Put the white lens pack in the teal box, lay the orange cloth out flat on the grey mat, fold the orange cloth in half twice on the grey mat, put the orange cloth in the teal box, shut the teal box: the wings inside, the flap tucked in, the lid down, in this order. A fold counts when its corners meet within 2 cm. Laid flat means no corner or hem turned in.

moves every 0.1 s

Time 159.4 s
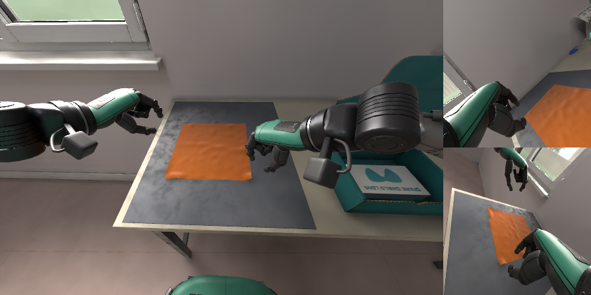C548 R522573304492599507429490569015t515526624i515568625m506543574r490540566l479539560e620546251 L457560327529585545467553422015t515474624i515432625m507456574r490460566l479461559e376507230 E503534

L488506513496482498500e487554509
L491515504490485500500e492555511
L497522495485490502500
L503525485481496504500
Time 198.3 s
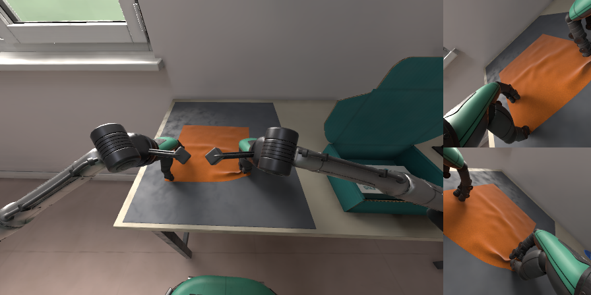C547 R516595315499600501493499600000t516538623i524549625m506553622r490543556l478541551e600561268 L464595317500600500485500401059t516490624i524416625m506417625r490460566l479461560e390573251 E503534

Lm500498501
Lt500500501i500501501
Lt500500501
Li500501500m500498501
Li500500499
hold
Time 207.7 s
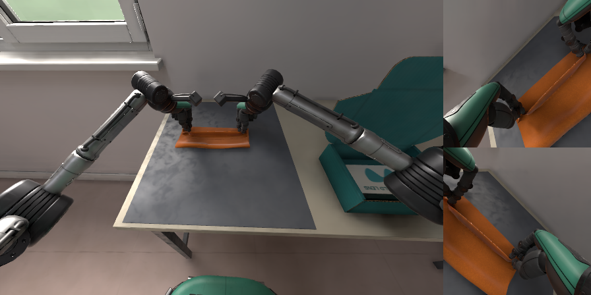C548 R517592355501600494487506599000t514541622i524551626m506555623r490541558l478541552e586557280 L467592356500600495479495402000t514452620i522453624m506448622r490458557l478459553e410572274 E503534

Rt502484502i500515500m501516503r500498506l501498507 Lt501524503i503478502m500484502r500502506l501502507
Rt501483503i500516500m500512502 Lt502527504i501478501m500486502
Rt500492502i499509500m500505501r500500502l500499504 Lt500512502i499489500r500500502
Rt500498500m500501500r500500502l500500502 Lt500503501i499497500r500500502l500500501
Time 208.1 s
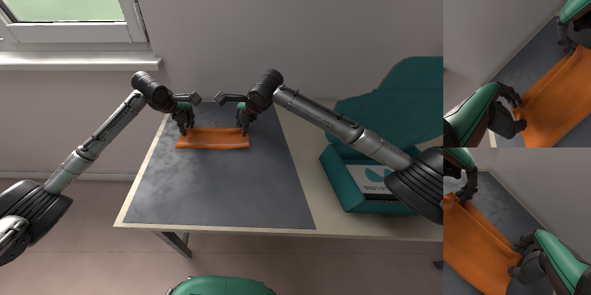C548 R518592355501600494486506599029t515524625i524569626m506569625r490540563l479539559e586557280 L467592356500600495479495402032t515478625i524430625m506432625r490460563l479461559e410572274 E503534

Ri500501500r500500502 Lt500498500r500500502
Rr500500502 Li500501500r500500502
Rr500500502 Lr500500502
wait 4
R500499502e501496501 L500499502
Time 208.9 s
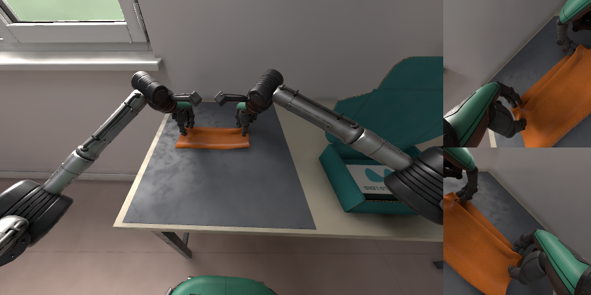C548 R517592355501600494486506599028t515525624i524569626m507569625r490540566l479539559e586557280 L467592356500600495479495402029t515475624i524431626m506431625r490460566l479461559e410572274 E503534

R500499504 L500499504
R501498507 L500498507
R500497509 L500497509
R500495511 L501495511
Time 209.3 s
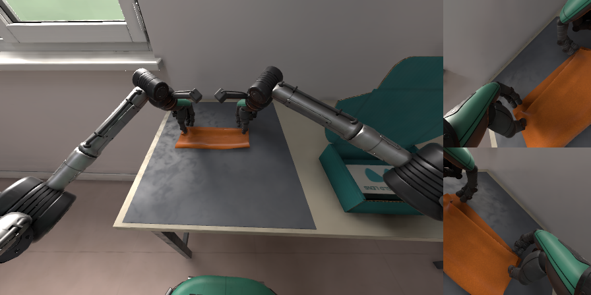C548 R518591357501600494486506599028t515525624i524569626m507569625r490540566l479539559e585555281 L467591359500600495479495402029t515475624i524431626m506431625r490460566l479461559e412571276 E503534

R501493512 L501494513
R502490513 L500492514
R502489512 L499490513
R502488511 L498489511
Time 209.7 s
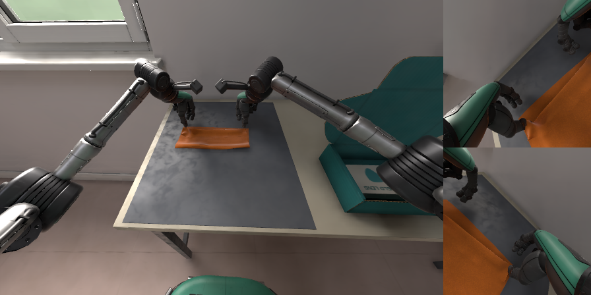C548 R518588363501600494486506599028t515525624i524569626m507569625r490540566l479539559e582553283 L467588365500600495479495402029t515475624i524431626m506431625r490460566l479461559e415568280 E503534

R502488509 L499487508
R502488506501498500500 L499486505501502500500
R503487503502496500500 L498487503501504500500
R503485502502495500500 L498486502501506500500
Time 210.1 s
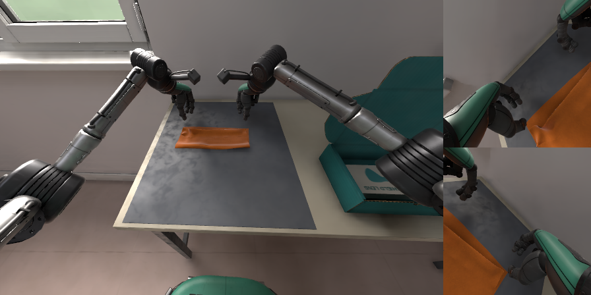C548 R519582366501600496483504599028t515525624i524569626m507569625r490540566l479539559e581550284 L466583368500600496476496403029t515475624i524431626m506431625r490460566l479461559e416565282 E503534

R502485501502495501500 L498485502502506500500
R502485501502494501500 L498485501502506500500
R502485501502494500500 L498484500502506500500
R502485501501495500500 L498484500501505499500
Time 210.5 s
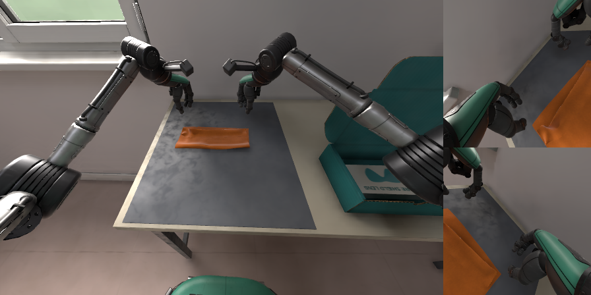C548 R520576367501600499475501597028t515525624i524569626m507569625r490540566l479539559e583548284 L466576369499600498467498406029t515475624i524431626m506431625r490460566l479461559e415563283 E503534

R501486500501496501500 L498485500501504499500
R501489500501497501500 L499488500501503500500e497492502
R501492500501497500500 L499491500501503500500
R500495500 L500495500
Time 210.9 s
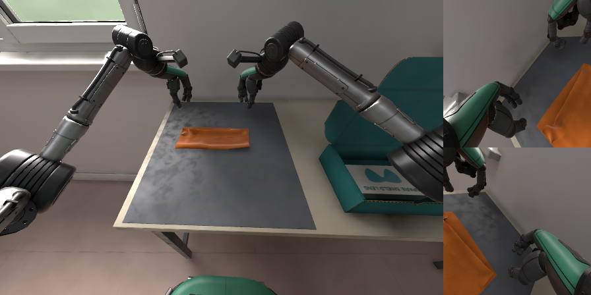C548 R520571367500600500470500595028t515525624i524569626m507569625r490540566l479539559e584547284 L465571369500600500462500407029t515475624i524431626m506431625r490460566l479461559e414560284 E503534

R500498500 L500498500
hold
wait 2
Lt500502501i500497501m500501500
Lt499511502i498486502m499512491
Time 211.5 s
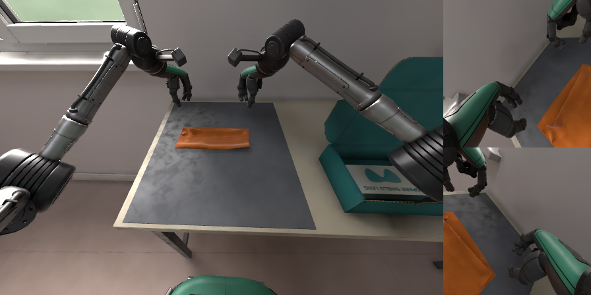C548 R520571367500600500469500595028t515525624i524569626m507569625r490540566l479539559e584547284 L465571369500600500462500408031t515477625i524430626m506432625r490460566l479461559e414560284 E503534

Lt500524501i495474501m499521475
Lt500530499i495469498m500523458
Lt500526497i494477496m501513464
Lt500516497i495488497
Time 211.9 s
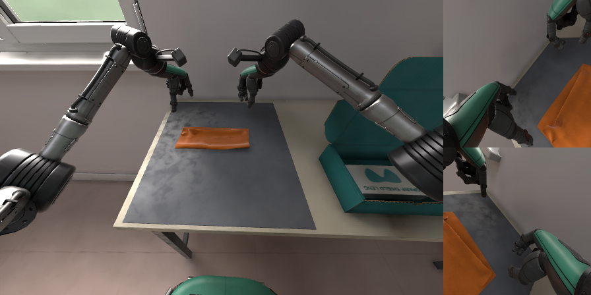C548 R520571367500600500469500595028t515525624i524569626m507569625r490540566l479539559e584547284 L465571369500600500462500408066t515508624i517397625m506457582r490460566l479461559e414560284 E503534

Lm500501492
Li499498499m500500495
Lt501500500i500505501m500499496
L498500497501501500500t500494502i500511502m500499497
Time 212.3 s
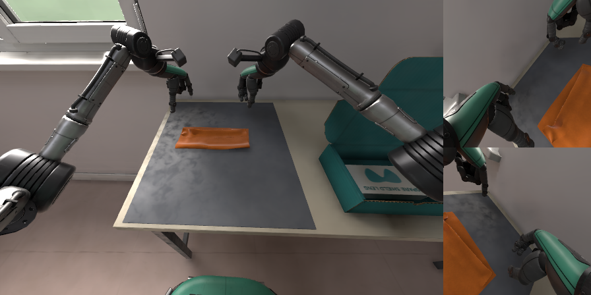C548 R520571367500600500469500595028t515525624i524569626m507569625r490540566l479539559e583547284 L465571369500600500462500408070t515512623i515398624m506456575r490460566l479461559e414560284 E503534

L495501492502502499500t500488501i500516501
L491503487504504497500t500485501i500514500
L489505483506506496500t500489500i500512500
L487508479508507496500t500490499i500512500
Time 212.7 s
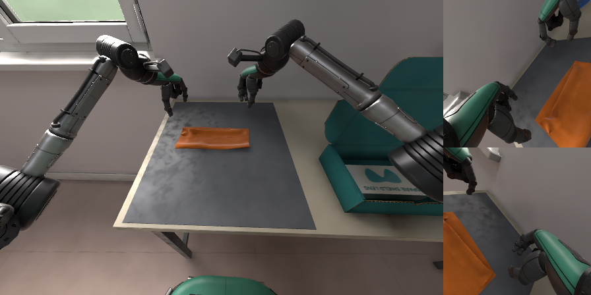C548 R520571367500600500469500595028t515525624i524569626m507569625r490540566l479539559e584547284 L461572363504600508455509411046t515497625i515415625m506456574r490460566l479461559e407564278 E503534

L487510476509508495500t500488500i500513500
L489512476509509494500t500488500i500512500
L492513479509509494500t500488500i500512500
L495516482509509494500t500490500i500510500
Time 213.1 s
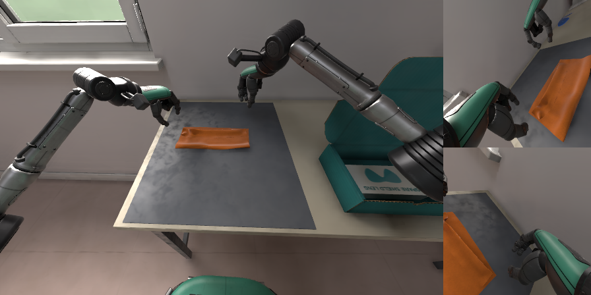C548 R520571367500600500469500595028t515525624i524569626m507569625r490540566l479539559e584547284 L457578354514597521446525420024t515483624i515430625m506456574r490460566l479461559e396570262 E503534

L497518484509509494500t500491500i500505500
L499519487508508494500t500491500i500503500
L500520490506507494500t500499499i500504499
L501518493505505495500t500501500i500501500
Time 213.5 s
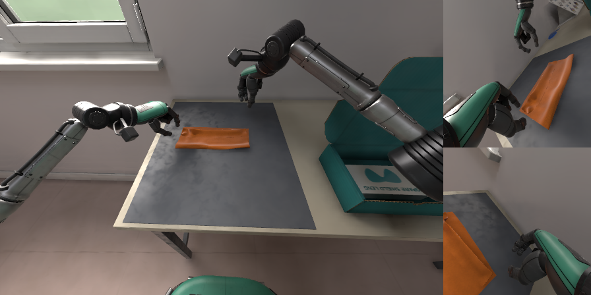C548 R520571367500600500469500595028t515525624i524569626m507569625r490540566l479539559e584547284 L458586349525592529440539430014t515475624i516436625m506456574r490460566l479461559e390574250 E503534

L502514495504504497500t500497500i500501500
L502508497502503498500t500494499i500504499
Lt500499500i499500500
Lt499500500
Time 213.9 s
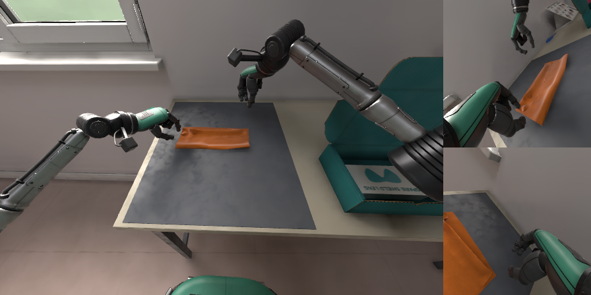C548 R520571367500600500469500595028t515525624i524569626m507569625r490540566l479539559e584547284 L458589348529591531439542433011t515473624i515437625m506456574r490460566l479461559e390575246 E503534

Lt500495499i500504499m500500499r500500499l500500499
Lt500498500i500499500m500500501r500499500l500501500
Lt501497499i501504499m500500499
Lt500501501i500497501m500500501r500500501l500500501
L500502501502500499500
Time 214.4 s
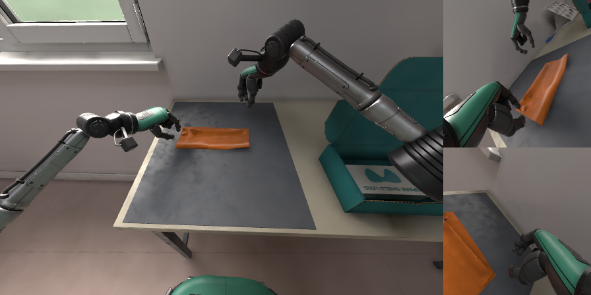C548 R520571367500600500469500595028t515525624i524569626m507569625r490540566l479539559e584547284 L458589348528591531439542433007t515470623i516439625m506456574r490459566l478461559e390575246 E503534

L500505502504500497500i499497501
L500506503505499495500
L500506504505499495500
L500505504505500495500
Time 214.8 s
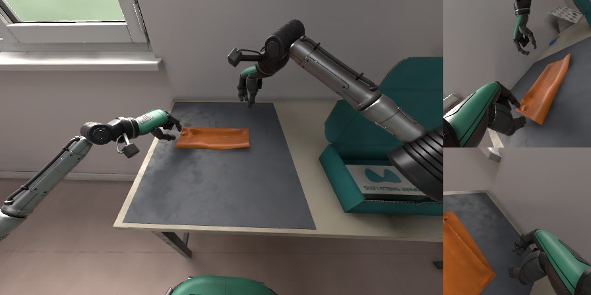C548 R520571367500600500469500595028t515525624i524569626m507569625r490540566l479539559e584547284 L458591350533587537442550436010t515471624i515436626m506456575r490460566l478461560e391578244 E503534

L501503504505500495500
L501502504
L502501504502500499500
L504500504501500500500
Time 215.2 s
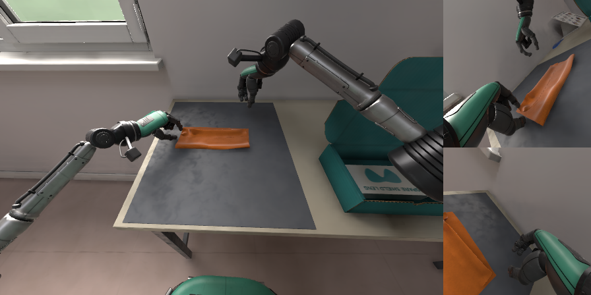C548 R520571367500600500469500595028t515525624i524569626m507569625r490540566l479539559e584547284 L459592352537583542444556439010t515471624i515436626m506456575r490460566l478461560e393580243 E503534

L504499505
L504500505
L505501504
L504500503
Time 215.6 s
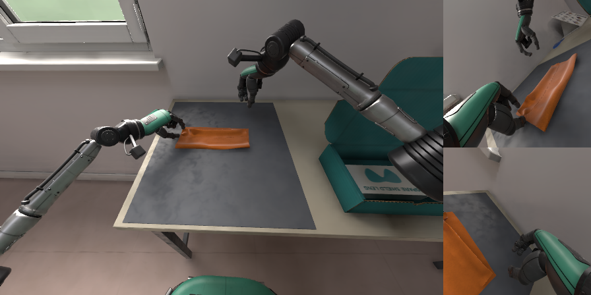C548 R520571367500600500469500595028t515525624i524569626m507569625r490540566l479539559e584547284 L461592354537583542444556439009t515470624i515436626m506456575r490460566l478461560e394580245 E503534

hold
hold
L501498501t500501500
L503496502
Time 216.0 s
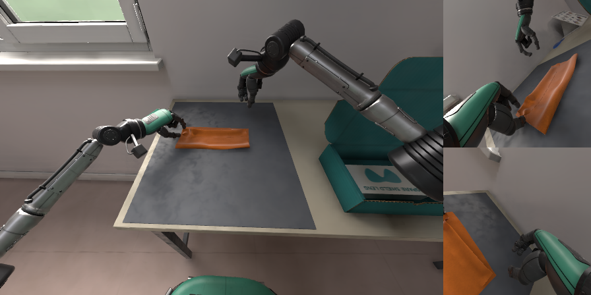C548 R520571367500600500469500595028t515525624i524569626m507569625r490540566l479539559e584547284 L461592354537583541444556439010t515471624i515436626m506456575r490460566l478461560e395581246 E503534

L503495502
L503496501
L503497501
L503497502
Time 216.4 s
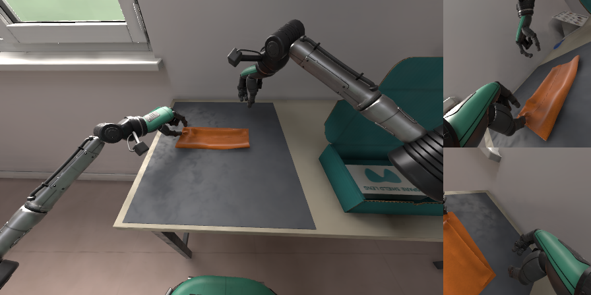C548 R520571367500600500469500595028t515525624i524569626m507569625r490540566l479539559e584547284 L463591355537583542444556439010t515471624i515436626m506456575r490460566l478461560e396581247 E503534

hold
hold
hold
L502500500496500504500t500495500i500505500
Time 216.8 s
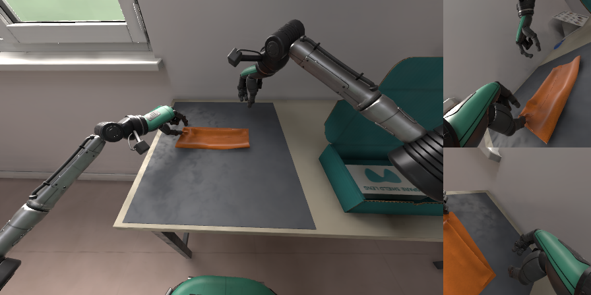C548 R520571367500600500469500595028t515525624i524569626m507569625r490540566l479539559e584547284 L463590356537583542444556439010t515471624i515436626m506456575r490460566l478461560e396581248 E503534

L503500501491500507500
L502501502490500509500t500495500
L501502502490500509500t500495499i501506498m500500499r500500499l501500499
L501501501490500509500t500499500i500501500m500500499l501500500
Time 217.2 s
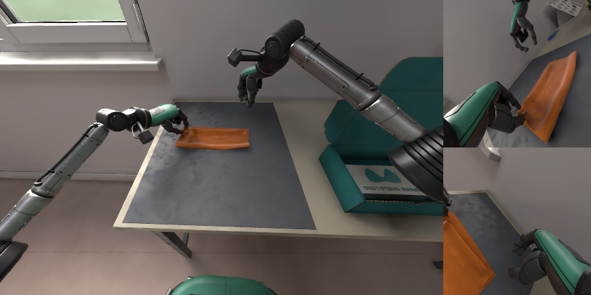C548 R520571367500600500469500595028t515525624i524569626m507569625r490540566l479539559e583547284 L464591356527592529438540432002t515466624i516441625m506456574r490460566l479461560e397578255 E503534

L501501500490500510500i500499500
L501501501490500510500
L501501501490500509500m500500501
L501501501494500505500
